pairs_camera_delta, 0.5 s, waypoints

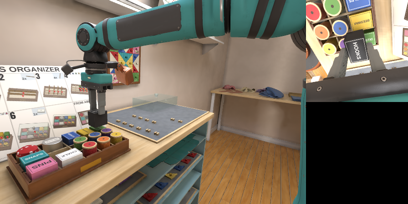R -189 25 548, -4 97 23, -78 -17 60, 38. Camera 1136, 4 -97 -22

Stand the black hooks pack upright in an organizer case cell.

position x=-56 y=+34 z=-119 rotation rx=-0.4 ry=-0.1 rz=+0.1 grip=-5
